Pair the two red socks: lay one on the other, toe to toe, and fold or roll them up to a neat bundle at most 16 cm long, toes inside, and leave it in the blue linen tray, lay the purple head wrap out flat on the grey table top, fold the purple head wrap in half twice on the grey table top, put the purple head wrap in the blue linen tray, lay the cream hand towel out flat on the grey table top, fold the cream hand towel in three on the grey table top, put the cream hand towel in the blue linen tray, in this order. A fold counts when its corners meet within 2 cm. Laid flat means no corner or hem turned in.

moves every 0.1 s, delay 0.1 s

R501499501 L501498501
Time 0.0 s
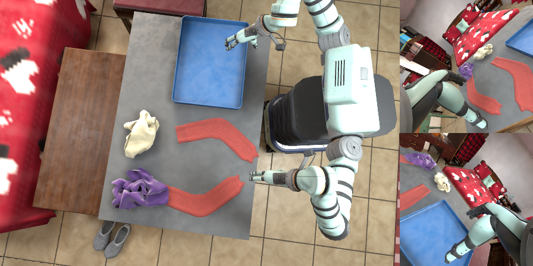C584 R532729355498600500400498497081t513490603i518589604m503589605e588713417 L551725241500600499600500504081t513510603i518411604m503410605e609732200

B501503500
B504510500
R501498498 B507519500
B511529500
B515537500
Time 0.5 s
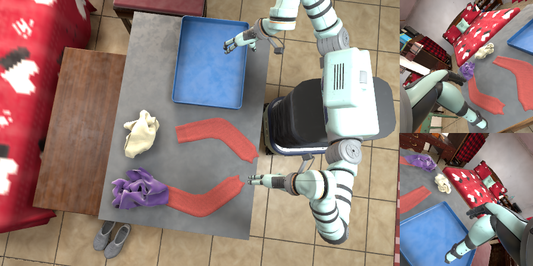C584 R530729351498600499400498497081t513490603i518589604m503589605e587713412 L549725236500600499600500504081t513510603i518411604m503410605e608732195

B517545500
B519551500
B521556500
B523559500
B524561500
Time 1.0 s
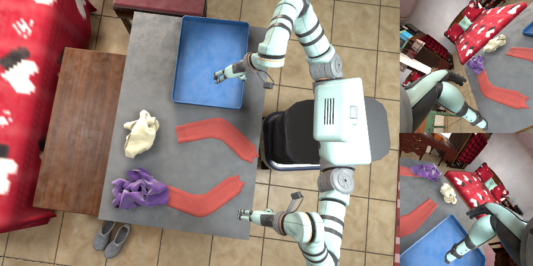C584 R521729322498600500400498497081t513490603i518589604m503589605e578713386 L540725208500600499600500504081t513510603i518411604m503410605e599732169

B523562500
B523560500
B522557500
B520553500
B518547500
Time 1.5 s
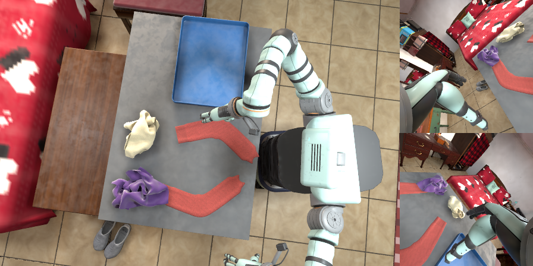C584 R509729287498600500400498497081t513490603i518589604m503589605e567713352 L528725173500600500600500504081t513510603i518411604m503410605e588732135

B515540500
B512531500
B508522500
B505513500
hold
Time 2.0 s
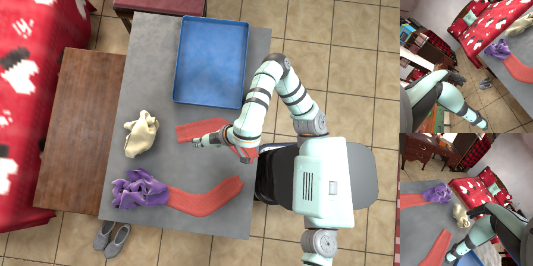C584 R503729269498600500400498497081t513490603i518589604m503589605e560713332 L522725155500600500600500504081t513510603i518411604m503410605e581731115

hold
hold
hold
hold
hold
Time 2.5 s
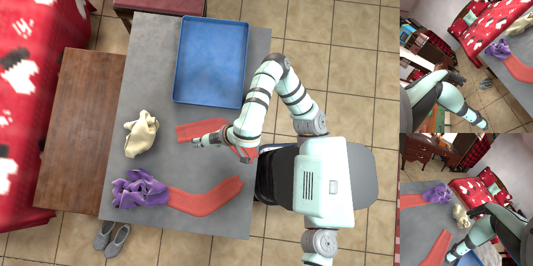C584 R503729269498600500400498497081t513490603i518589604m503589605e559713330 L522725155500600499600500504081t513510603i518411604m503410605e580732113

R501500499499499499500
R502502496497498498500
R502504491494497496500
R503506486491496494500e494505499
R504507482488495493500
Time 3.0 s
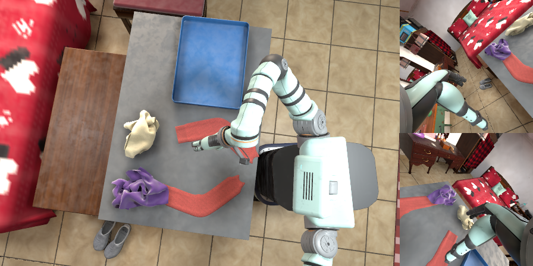C584 R504731265503600493400503493081t513490603i518589604m503589605e558714330 L522725155500600499600500504081t513510603i518411604m503410605e580732114

R505507478485494491500e491509499
R507506474482494488500
R509504470478494486500e488513499
R510500467474494483500
R510493466470496480500e486518500
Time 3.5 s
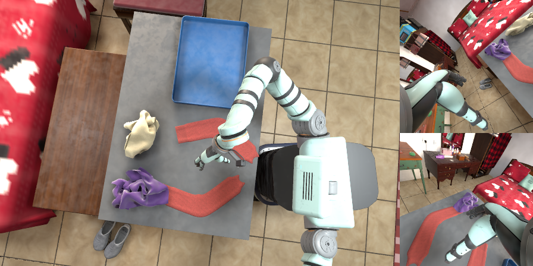C584 R508735249527589463404520478081t513490603i518589604m503589605e554719330 L522725155500600500600500504081t513510603i518411604m503410605e580732114

R509487467466498477500e487519501
R507478470463500474500e487522501
R501470476461502470500e486526502
R492463484459505466500e485529502
R481457494458507462500e487528502
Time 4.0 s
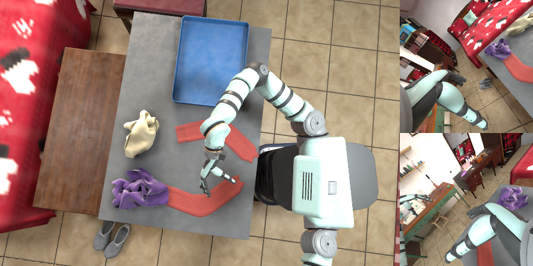C584 R513721230557527423421542456081t513490603i518589604m503590605e546729330 L522725155500600500600500504081t513510603i518411604m503410605e580732114

R470461501459508458500e487530500
R462471501462510456500e487528497
R456490492468511455500e485525490
R454511479475511454500e484519482
R456533470483512453500e485516478
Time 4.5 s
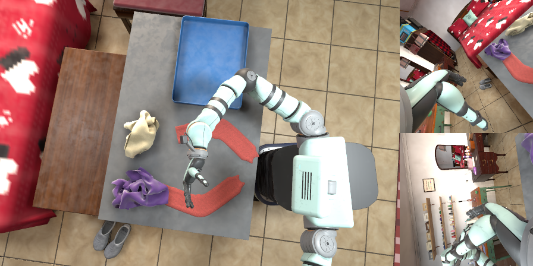C584 R492704225524435428453558433081t513490603i518589604m503590605e540742328 L522725155500600500600500504081t513510603i518411604m503410605e580732114

R460555466491514451500
R464575467498516449500
R471588471503516448500e488511476
R479583479503515446500e490507476
R484561487497514444500e492502476
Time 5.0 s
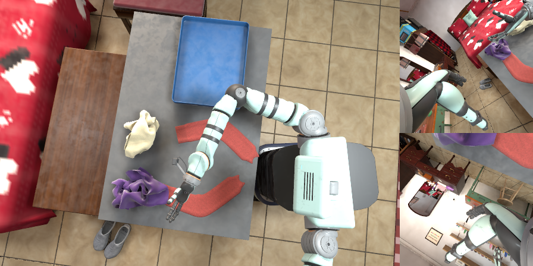C584 R469741208442446439500575434081t513490603i518589604m503590605e533750316 L522725155500600500600500504081t513510603i518411604m503410605e581731113

R485527495486516443500
R485506501478519442500e496493477
R487503506476521440500
R491515512480523439500e497497480
R497524517486524442500
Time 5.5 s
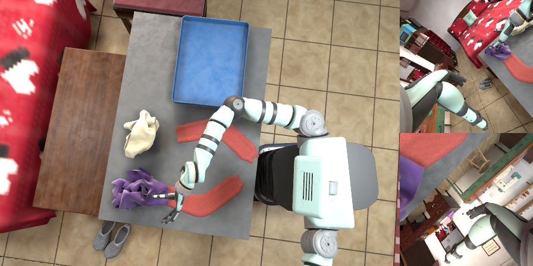C584 R457757209408526471535522409081t513490603i518589604m503590605e530749305 L522725155500600500600500504081t513510603i518411604m503410605e581732114

R504526519492523448500e498502484
R510523518496521454500
R515519516497519459500e498503485
R517513514498517464500
R516509511499514469500
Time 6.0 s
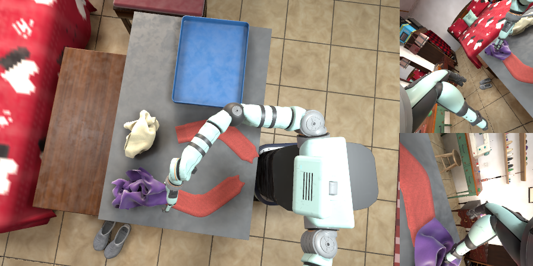C584 R462773219458591494499493400081t513490603i518589604m503590605e529748298 L522725155500600499600500504081t513510603i518411604m503410605e581732113

R514505509500511475500
R513503507500508480500e499504490
R511501506500506485500
R508500505500505490500
R505498503501503495500
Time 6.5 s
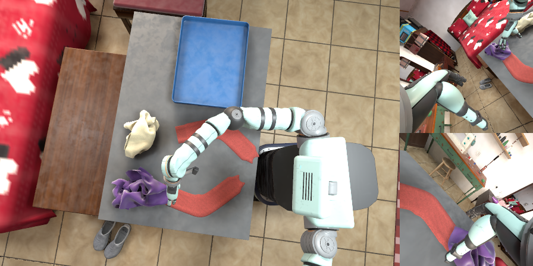C584 R470778224497600498479497402081t513490603i518589604m503590605e529749294 L522725155500600500600500504081t513510603i518411604m503410605e580732114

hold
R502498501500500500500
hold
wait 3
R502498502
R503497502
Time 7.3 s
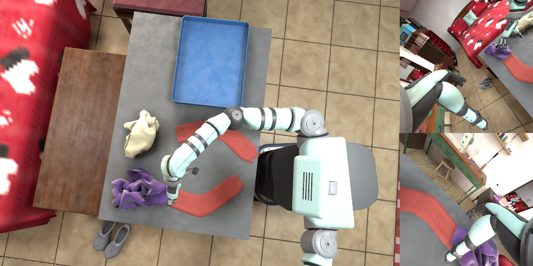C584 R470777224500600498477498403081t513490603i518589604m503590605e529748294 L522725155500600500600500504081t513510603i518411604m503410605e580732114

hold
hold
hold
R501499501t500504501i500496501m500496500 L502499508500504500500t500496501i500504501m500504500
R501499500t500510501i500490501m500490500 L503501515500508500500t500490501i500510501m500510500
R500500500500499500500t500511501i500488501m500488500 L504503521500512500500t500489501i500512501m500512500
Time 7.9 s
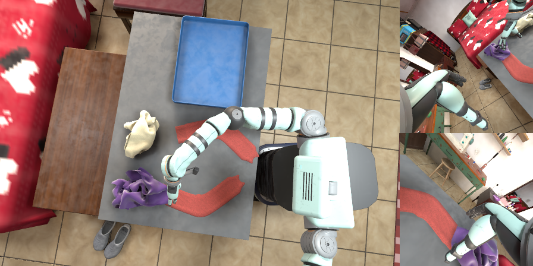C584 R471777224500600498477498403081t513490604i518588605m503589605e529748294 L522725156500600500600500501081t513510604i518412605m503411605e580732114

R500500500t500513500i500488500m500488500 L505504526500515500500t500487500i500512500m500512500
R500501499t500511500i500489500m500488500 L506506528500516500500t500489500i500511500m500512500
R500501500499499500500t500511500i500489500m500488500 L506507529500516500500t500489500i500511500m500512500
R500501500t500505500i500498500m500498500 L505508529500517500500t500495500i500502500m500502500
R500502500500499500500t501516498i500492499m500496499 L505509528501517500500t501484498i500508499m500504499
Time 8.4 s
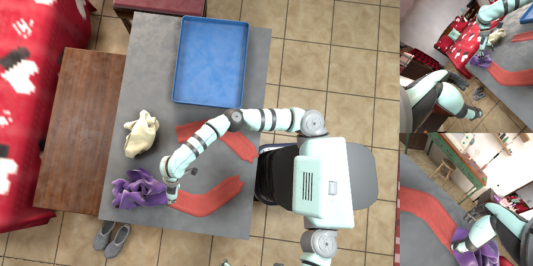C584 R470778223500600498479498402050t513508605i518570606m504570605e529749292 L524729170500600499597500474050t513492605i518430606m504430605e575733115

R500503500t500503500i500497500m500496500 L505511528501516500500t500497500i500503500m500504500
R500503499t500507499i500494499 L505512528500516500500t500493499i500506499
R500504499t501516497i500487498m500491499 L505514529500516500500t501484497i500513498m500509499e479513509
R500504500500499501500t499498500i500501500m500499500 L505515529501516500500t500502500i500499500m500501500
R500504500i500504501 L505517529501516500500i500496501
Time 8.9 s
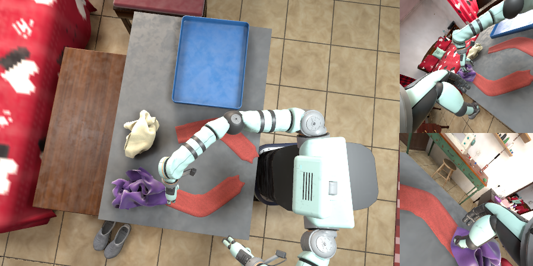C584 R469781222500600498480498402030t513520604i518561605m504564605e529750290 L526737186499600499584500445030t513480604i518439605m504436605e567738118

R500505500500499500500i500507501 L505519529500516500500
R500506500 L505521529500517500500
R501507500 L505523529500517500500e476525515
R501507499 L505525529500516500500
R500507500500499500500 L505527529501516499500
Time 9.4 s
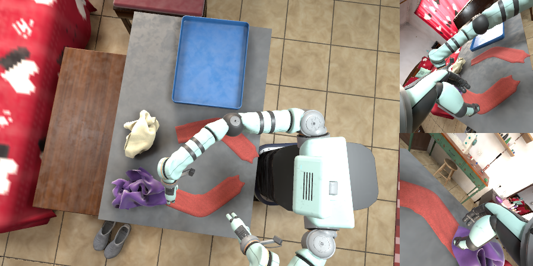C584 R468785222500600498481498402037t512515604i518564605m504564605e528752289 L528749202499600499562500422037t513485604i518435606m504436605e555748125

R501507500 L505528528501516500500
R502509500 L504530528500516500500e481534522
R501510500 L504532528500515500500
R501509501 L504533527500514500500
R502510501 L504534525500514500500
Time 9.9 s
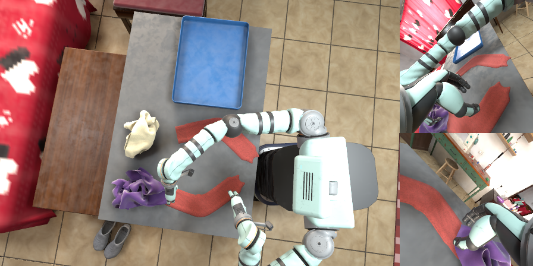C584 R467790221500600498482498402038t512514604i518564605m504564605e528755288 L530766218499600500536500407037t513486604i518435606m504436605e545763135

R501510501 L504533524501513500500e492538522
R502511500 L504534522501512500500
R502511500 L503536520500510501500
R502510501 L502534517500508501500e503536517
R502509501 L502532514500507500500
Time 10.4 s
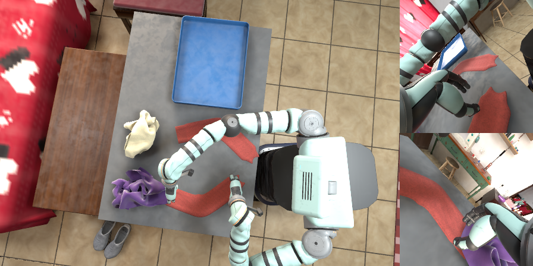C584 R467797221500600498482498402038t512514604i518564605m504564605e528759289 L531786231499600500513500401037t513486604i518435606m504436605e541782147

R502506501 L502524510500505500500
R502504501 L502515506
L501507502500501501500
L501501501
hold
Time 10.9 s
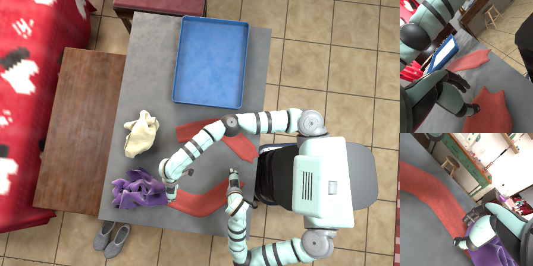C584 R467801221500600498482498402038t512514604i518564605m504564605e528761289 L532798236499600500505500400037t513486604i518435606m504436605e543793151

hold
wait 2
L502497500
hold
hold
L501498500
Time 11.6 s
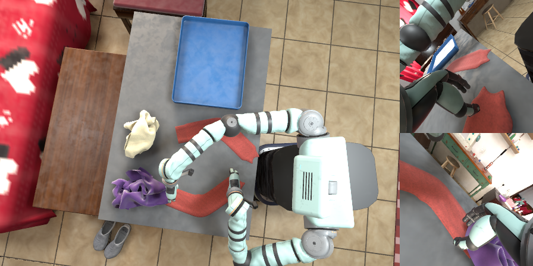C584 R467801221500600498482498402038t512514604i518564605m504564605e528761289 L532798236499600500504500400037t513486604i518435606m504436605e543793151

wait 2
Le499494495
Le497476485
Le496461479
Le498456480
Le499455484
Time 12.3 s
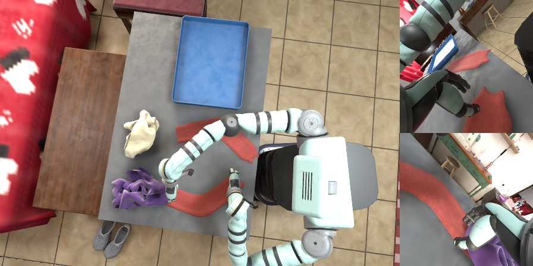C584 R467801221500600498482498402038t512514604i518564605m504564605e528761289 L532798236499600500504500400038t513486604i518435606m504436605e542782145

L501498500e501455488
R502499501 Le503455492
Le504461495
hold
hold
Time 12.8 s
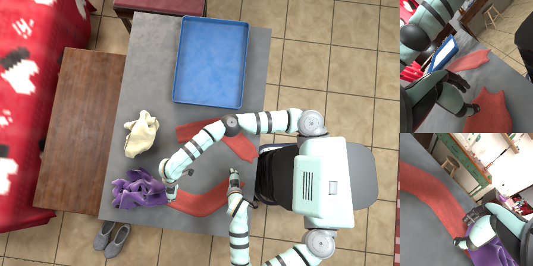C584 R467801221500600498482498402038t512514604i518564605m504564605e528761289 L532798236499600500504500400038t513486604i518435606m504436605e543757140

Le499499500
hold
hold
R503498500 L501499500
R503501500 L501501500
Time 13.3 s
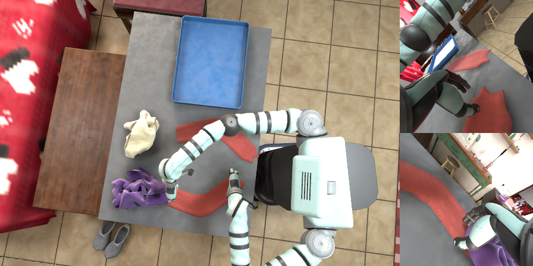C584 R467801221500600498482498402038t512514604i518564605m504564605e527761289 L532798236499600500504500400038t513486604i518435606m504436605e543756139

R502503501 L501503500
R502503501 L501504500
R502502501 L501503500
R502501500 L501502499
R502502500 L502502499
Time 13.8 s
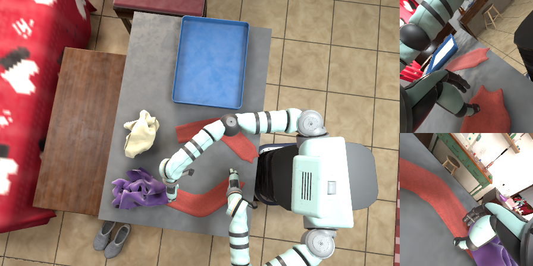C584 R467803221500600498482498402038t512514604i518564605m504564605e527763290 L532800236499600500504500400038t513486604i518435606m504436605e543757139

R502502501 L502503500
R502502501 L501503500
R502502500 L500503500
R502502500 L501503500
R502502501 L501503500
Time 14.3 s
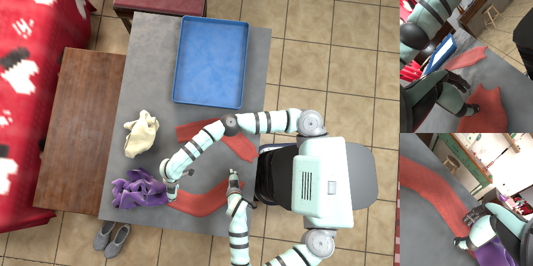C584 R467805221500600498482498402038t512514604i518564605m504564605e528764290 L532802235499600500504500400038t513486604i518435606m504436605e543758139

R502502501 L501502500
R502502501 L501502500
R502503501 L501502500
R502503501 L501502500
R502498501 L501499500
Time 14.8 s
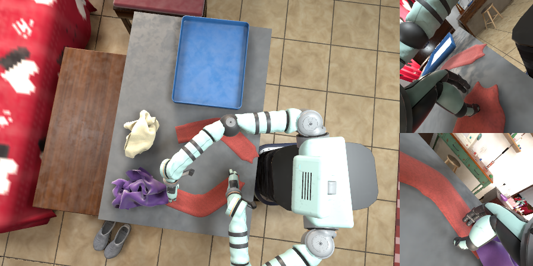C584 R467807221500600498482498402038t512514604i518564605m504564605e528765290 L532804235499600500504500400037t513485604i518435606m504436605e543760138

Lt500501501
R501499500
hold
hold
hold
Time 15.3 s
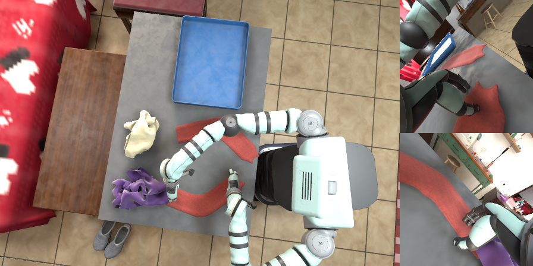C584 R467807221500600498482498402038t512514604i518564605m504564605e528765290 L532804235499600500504500400038t513486605i518435606m504436605e543760138

Lt499502500
Ri500501500
R502500500 L501500500
R502501500m500501501 L501501500
hold
R501501501
hold
L500501500
R501502500 Lt500502500
Ri501501501m500502501
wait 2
R502502501t501504500i500496500m500496500 Lt500496500i500505500m500504500
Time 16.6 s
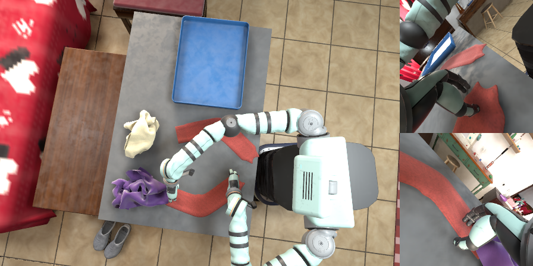C584 R467807221500600498482497402037t512514604i518564606m504564605e528765289 L532804235499600500504500400038t512486605i518435606m504436605e543760139

Rt501505500i500494500m500495500 Lt500495500i500506500m500505500
Ri500494500 Li500506500m500505500
R501501501t500504500i500493499m500495500 Lt500495500i500506500m500505500
Rt500503500i500493499m500495500 Lt500495500i500506500m500505500
Rt500503500i500494500m500495500 Lt500495500i500506500m500505500
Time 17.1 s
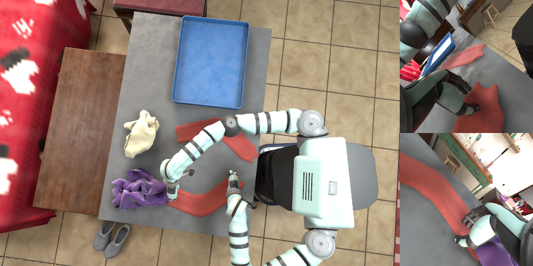C584 R467807220500600498482498402028t513519604i518559606m504559605e528765289 L532804235499600500505500400030t512484605i518442606m504441605e543760138

Rt500503500i500496500m500495500 Lt500494500i500506500m500505500
Rt500503500i500496500m500496500 Lt500494500i500506500m500505500
Rt500504500i500495500m500495500 Lt500493500i500507500m500505500
Rt500504500i500495500m500496500 Lt500493499i500507499m500505500
R502502502t500504500i500495500m500496500 Lt501492499i500507499m500505500
